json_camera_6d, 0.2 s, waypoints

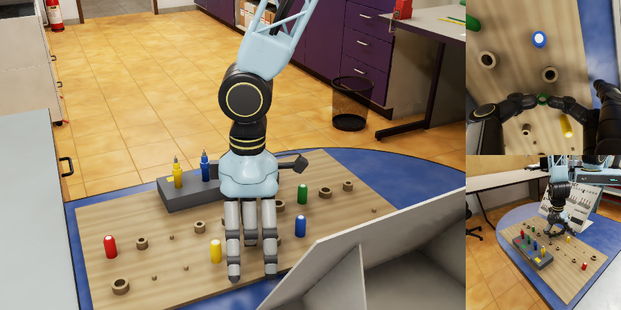R 30 142 842, 3 88 48, 3 48 -88, 15, tips 0 -22 158, 30 101 173, 0 16 160, -30 110 169. Camera 566, -3 -87 -49
{"arm": {"position": [0.030, 0.142, 0.842], "rotation": [0.999, -0.039, 0.009, 0.027, 0.482, -0.876], "gripper": 0.015, "thumb": [0.000, -0.022, 0.158], "index": [0.030, 0.101, 0.173], "middle": [0.000, 0.016, 0.160], "ring": [-0.030, 0.110, 0.169]}}

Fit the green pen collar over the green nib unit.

{"arm": {"position": [0.029, 0.133, 0.837], "rotation": [0.999, -0.039, 0.008, 0.026, 0.481, -0.876], "gripper": 0.000, "thumb": [0.000, -0.019, 0.157], "index": [0.030, 0.100, 0.173], "middle": [0.000, 0.012, 0.158], "ring": [-0.030, 0.112, 0.168]}}
